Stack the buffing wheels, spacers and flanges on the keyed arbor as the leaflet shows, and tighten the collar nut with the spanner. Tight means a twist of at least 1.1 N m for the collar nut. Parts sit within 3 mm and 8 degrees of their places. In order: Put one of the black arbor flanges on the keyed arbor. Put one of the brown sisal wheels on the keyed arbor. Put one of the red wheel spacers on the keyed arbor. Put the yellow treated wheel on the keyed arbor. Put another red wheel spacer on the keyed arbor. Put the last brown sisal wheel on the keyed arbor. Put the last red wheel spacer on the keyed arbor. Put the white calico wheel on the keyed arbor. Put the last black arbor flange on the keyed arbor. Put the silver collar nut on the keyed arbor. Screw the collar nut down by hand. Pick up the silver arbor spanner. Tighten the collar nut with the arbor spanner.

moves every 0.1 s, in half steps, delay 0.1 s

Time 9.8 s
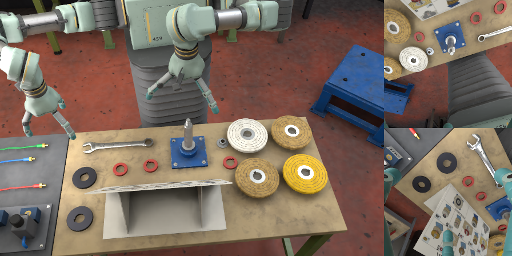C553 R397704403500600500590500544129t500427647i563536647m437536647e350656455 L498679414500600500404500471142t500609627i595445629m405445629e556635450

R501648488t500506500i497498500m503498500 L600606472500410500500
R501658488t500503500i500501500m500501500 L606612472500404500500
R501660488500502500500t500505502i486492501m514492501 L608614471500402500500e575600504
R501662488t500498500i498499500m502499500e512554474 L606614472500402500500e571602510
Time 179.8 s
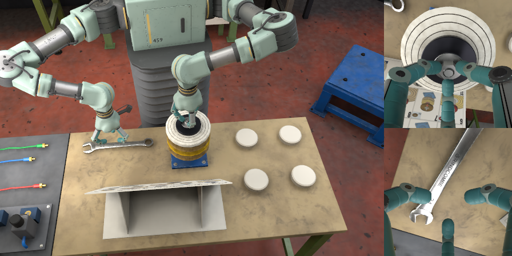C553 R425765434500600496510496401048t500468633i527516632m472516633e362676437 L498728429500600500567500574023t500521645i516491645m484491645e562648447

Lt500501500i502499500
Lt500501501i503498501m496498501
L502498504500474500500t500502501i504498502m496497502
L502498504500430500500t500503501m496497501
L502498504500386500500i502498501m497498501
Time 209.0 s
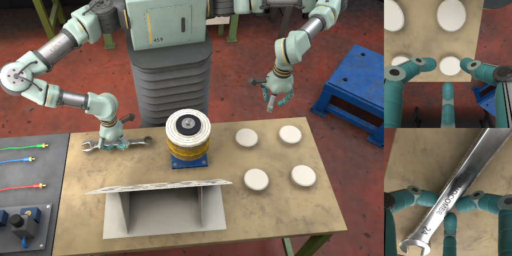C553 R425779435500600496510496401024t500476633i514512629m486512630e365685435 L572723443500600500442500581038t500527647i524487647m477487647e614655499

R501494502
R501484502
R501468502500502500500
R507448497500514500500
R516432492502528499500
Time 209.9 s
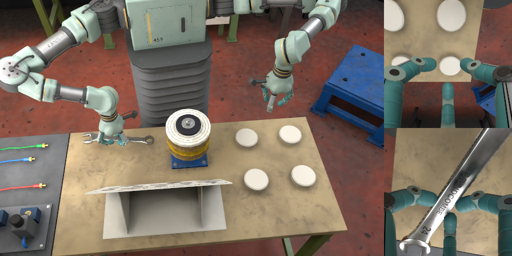C553 R429768433500600497489497401024t500476633i513512629m486512630e365680435 L572723443500600500442500581038t500527647i524487647m477487647e614655499

R551432467501582497500
R551434467501582497500e535482472
R552434469501582497500e540478472 Le497498495
R552432469501582497500
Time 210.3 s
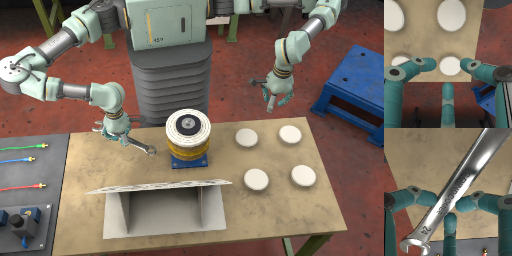C553 R437757428500600498448498415024t500476633i513512629m486512630e369677431 L572723443500600501442500581038t500527647i524487647m477487647e614655499

R552434469501582497500
R551432467501582497500
R551434467503582496500
R551434467504582498500
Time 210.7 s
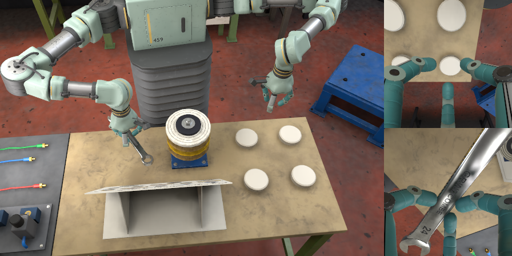C553 R446746422501600498413500450024t500476633i513512629m486512630e377673426 L572723443500600500442500581038t500527647i524487647m477487647e614654499

R550434470504582498500
R552434469502582499500
R552434469502582499500
R551434467502582499500
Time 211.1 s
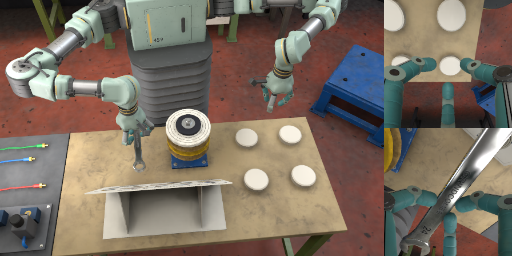C553 R453738417501600499401501487024t500476633i513512629m486512630e382671423 L572723443500600500442500581038t500527647i524487647m477487647e614654499

R553436466502582499500
R554440465502582499500
R560452463502582499500
R561466460502582499500
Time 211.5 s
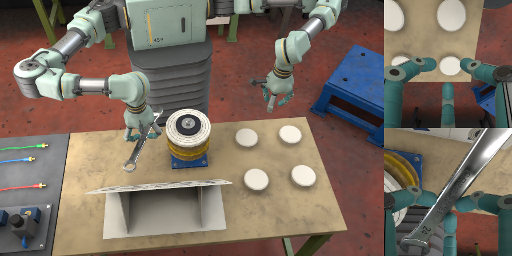C553 R461728411501600500405501532024t500476633i513512629m486512630e390668420 L572723443500600500442500581038t500527647i524487647m477487647e614654499

R554490465502574499500
R544508472500564500500
R525514483500542500500
R512510492
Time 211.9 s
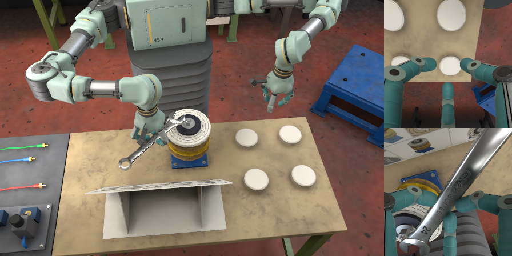C553 R470726405502600501426501567024t500476633i513512629m486512630e400669417 L572723443500600500442500581038t500527647i524487647m477487647e614654499

hold
R499498503499502498500
hold
hold
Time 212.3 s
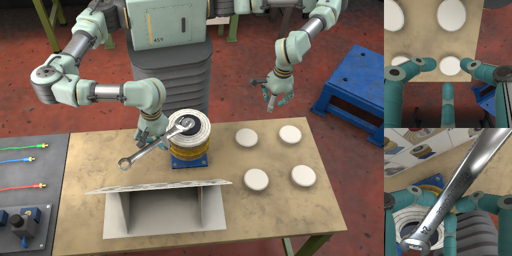C553 R472727404502600501433501574024t500476633i513512629m486512630e402670416 L572723443500600500442500581038t500527647i524487647m477487647e614654499

R498496501
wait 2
R496504502497500499500
R496512502496500497500
R496520502496500495500
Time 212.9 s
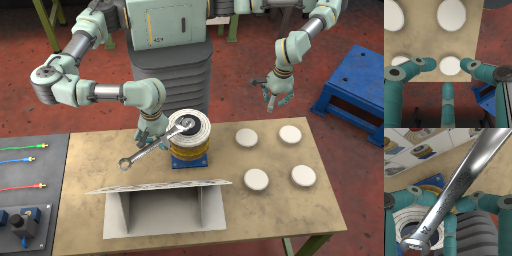C553 R472728404502600500433501574024t500476633i513512629m486512630e401670416 L572723443500600500442500581038t500527647i524487647m477487647e614654499

R496524502496500495500
R496524502496500495500 L496496502
R497520504494500496500
R499514507
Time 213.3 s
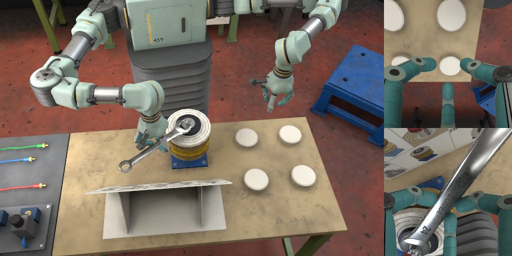C553 R472732404504600498433504574024t500476633i513512629m486512630e400673416 L572723443500600500442500581038t500527647i524487647m477487647e614654499

R504506513
R509500518
R513496523
R514496524
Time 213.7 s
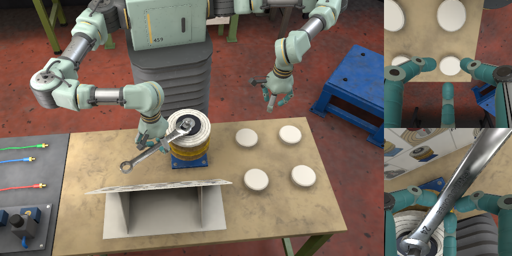C553 R472734405505600496433506574024t500476633i513512629m486512630e400675416 L572723443500600500442500581038t500527647i524487647m477487647e614654499

R514496524
R511496523
R509496520
R507496514
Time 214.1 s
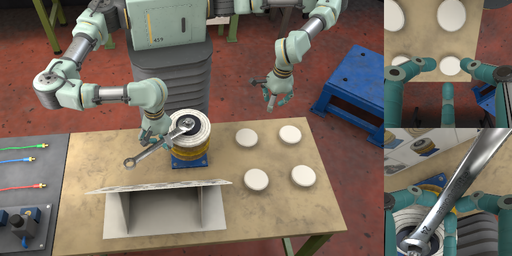C553 R475734409505600496433506574024t500476633i513512629m487512630e402676416 L572723443500600500442500581038t500527647i524487647m477487647e614654499

hold
hold
hold
R494496510500506500500
R490496516500514500500
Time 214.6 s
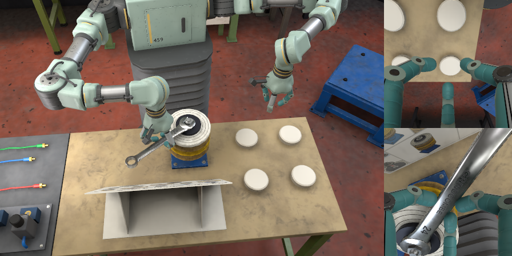C553 R476734410505600496433506574024t500476633i513512629m487512630e403676416 L572723443500600500442500581038t500527647i524487647m477487647e614654499

R483496524500526500500
R478496528500532500500
R476496534500538500500
R476496538500538500500
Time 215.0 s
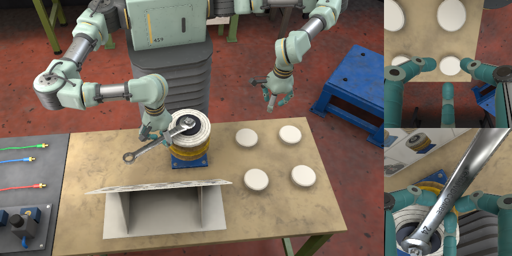C553 R474734413505600495443507582024t500475633i513511629m487511630e401677416 L572723443500600501442500581038t500527647i524487647m477487647e614654499

R476496542502540499500
R477496544502540499500
R480496543503534501500
R482496537501528502500
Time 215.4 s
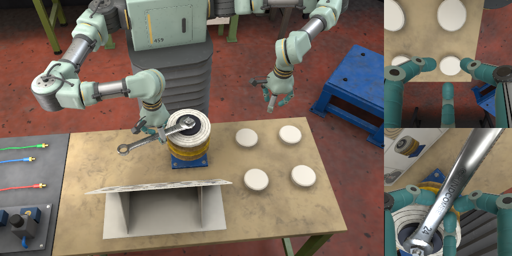C553 R472734417505600494459507591023t500474634i513509629m488510629e399678416 L572723443500600501442499581038t500527647i524487647m477487647e614654499

R487496528
hold
R491496518503504501500t500514493i496497497m503495497
hold
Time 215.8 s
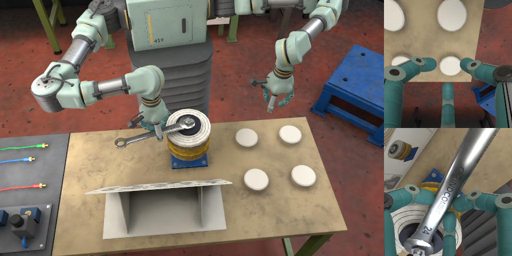C553 R471734419504600493470507595023t500472634i513508629m488510629e399679416 L572723443500600501442499581038t500527647i524487647m477487647e614654499

hold
hold
R493498508501496502500
R495498503501490502500
R496496497501484502500
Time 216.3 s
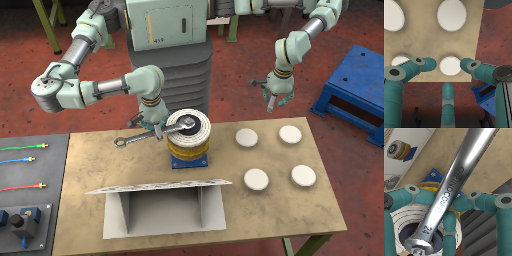C553 R471734420504600494470507595023t500472634i512508629m488510630e399679417 L572723443500600501442500581038t500527647i524487647m477487647e614654499

R497496493500484500500
R491496491502488499500
R485496487
R477496484
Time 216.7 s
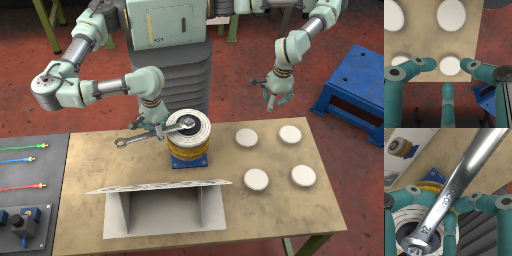C553 R471734419504600495462506592022t500475633i511511629m487511630e398678417 L572723443500600500442500581038t500527647i524487647m477487647e614654499

R468494480
R463488478
R463478478
R466466481
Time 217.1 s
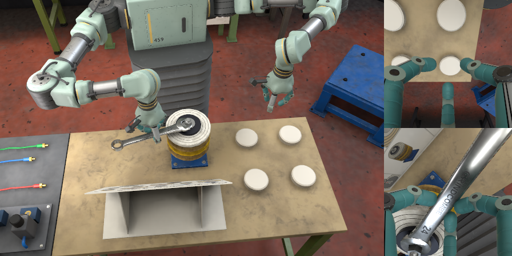C553 R468733416504600496462506592022t500475633i511512629m487511630e395678418 L572723443500600500442500581038t500527647i524487647m477487647e614654499

R473456486498496501500
R471454496498480501500
R466462507499460503500
R459486517499440503500
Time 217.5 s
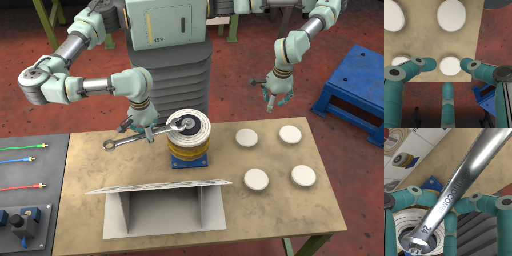C553 R463728413504600495460506591022t500476633i511512629m488512630e391674419 L572723443500600500442500581038t500527647i524487647m477487647e614654499

R456512523500428504500
R455532526500422504500
R456542528502418504500
R457546527502418504500
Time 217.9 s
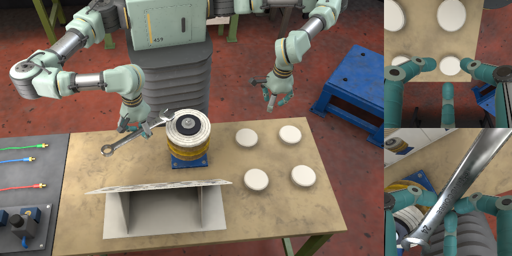C553 R457728416503600496431505572022t500476633i511512629m488512630e385671422 L572723443500600500442500581038t500527647i524487647m477487647e614654499

R460548528502418504500
R461548525501418502500
R461548525501418502500
R461548525501418502500
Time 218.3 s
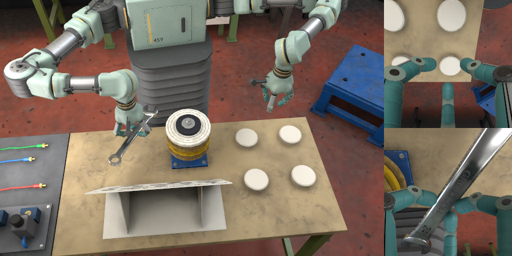C553 R450737420502600498405503530022t500476633i511512629m488512630e377674426 L572723443500600500442500581038t500527647i524487647m477487647e614654499

R461550525501418502500
R461550525501416502500
R463550524503416501500
R463550524503416501500
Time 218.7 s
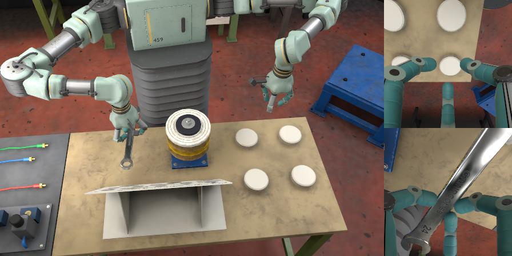C553 R444745423502600499400502491022t500476633i511512629m488512630e374675428 L572723443500600500442500581038t500527647i524487647m477487647e614654499

R464550526503418501500
R462550527503418501500
R463548524502418499500
R463548524502418499500
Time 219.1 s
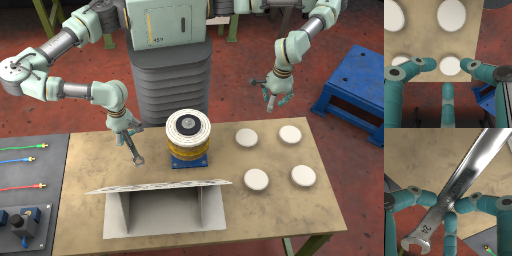C553 R439753427501600501414501449022t500476633i511512629m488512630e370677430 L572723443500600500442500581038t500527647i524487647m477487647e614654499

R463550524502418499500
R463550524504418498500
R463550524504418498500
R463550524504416498500
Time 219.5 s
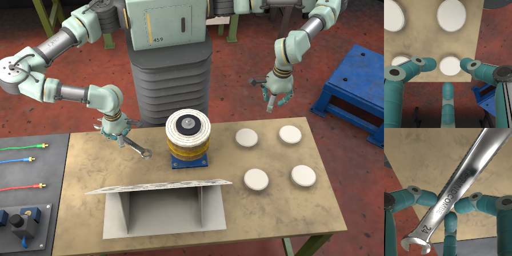C553 R433762430500600503445502417022t500476633i511512629m488512630e367679433 L571723443500600500442500581038t500527647i524487647m477487647e614654499

R465552523504416498500
R468556522504418498500
R475558517504424498500
R484560512502444499500
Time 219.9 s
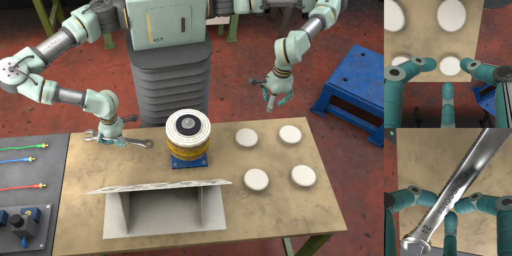C553 R427772434499600505492505400022t500476633i511512629m488512630e364682435 L571723443500600500442500581038t500527647i524487647m477487647e614654499

R490556507
R496546506500486500500
R499532503
R499518503
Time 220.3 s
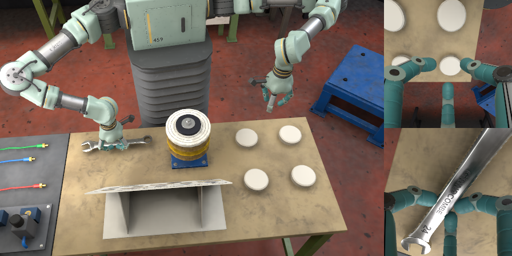C553 R425780435499600505511505401022t500476633i511512629m488512630e365685434 L571723443500600500442500581038t500527647i524487647m477487647e614654499

hold
hold
hold
hold
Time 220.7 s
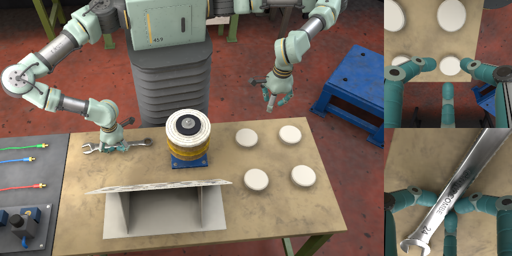C553 R425783435499600505512505401022t500476633i511512629m488512630e366687434 L571723443500600500442500581038t500527647i524487647m477487647e614654499

R501498502t500509495i498496497m503495497
Rt500502498i505500500m496499500
Rt500495499i513504502m488504502
Rt500492500i515506503m486505503
Rt500492500i515505503m485505503
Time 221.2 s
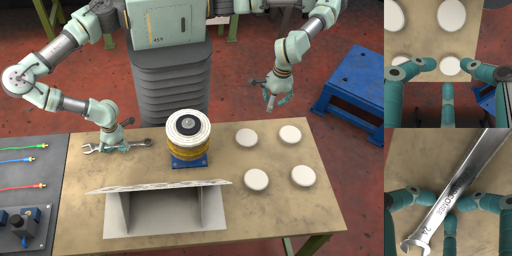C553 R425783435499600505512505401032t500473632i518514630m482513631e366687434 L572723443500600500442500581038t500527647i524487647m477487647e614654499

R499498503t500496501i508502502m492502502
Rt500499500
Rt500501500i502499501
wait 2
R499484503
R499466503499500498500
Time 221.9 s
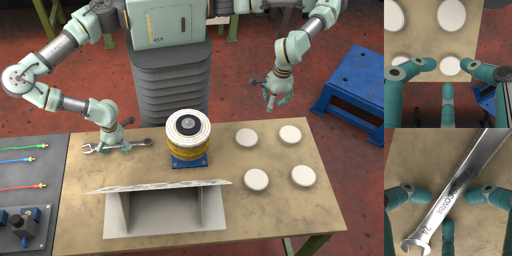C553 R425782435499600505512505401048t500468633i528516632m472516633e366687434 L572723443500600500442500581038t500527647i524487647m477487647e614654499

R499436503497500499500e486460507
R499410503495500498500i499500500m501500500e483442510
R500388504
R500378504495500498500
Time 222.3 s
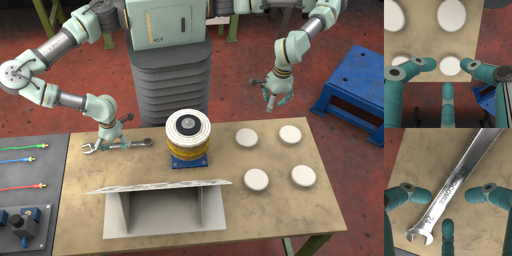C553 R425775435500600504512504401049t500468633i529516633m472516633e364682435 L571723443500600500442500581038t500527647i524487647m477487647e614654499

R500384504496500500500
R499398503496500500500
R499432503
R499462503
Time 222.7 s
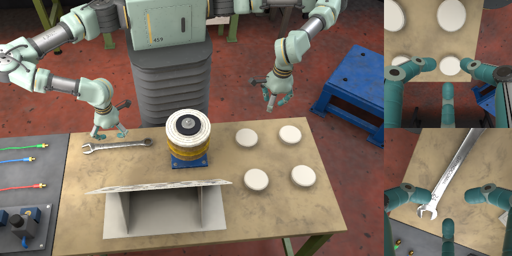C553 R425757435500600501512501401048t500468633i528516633m472516633e360672439 L572723443500600500442500581038t500527647i524487647m477487647e614654499

hold
hold
hold
hold
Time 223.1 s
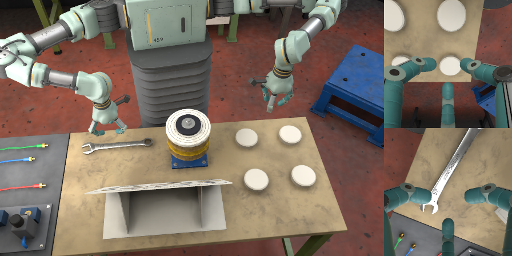C553 R425753435500600501512501401048t500468633i528516633m472516633e359669440 L572723443500600500442500581038t500527647i524487647m477487647e614654499

hold
hold
hold
hold
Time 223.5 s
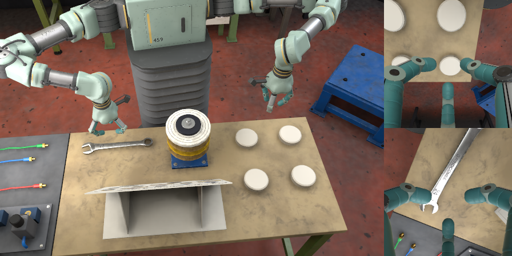C553 R425753435500600501512501401048t500468633i528516633m472516633e360669440 L571723443500600500442500581038t500527647i524487647m477487647e614654499

hold
hold
hold
hold
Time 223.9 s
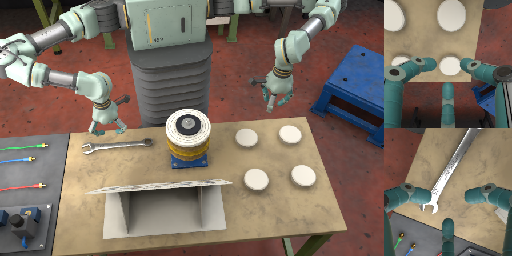C553 R425753435500600501512501401048t500468633i528516633m472516633e360669440 L571723443500600500442500581038t500527647i524487647m477487647e614654499

done
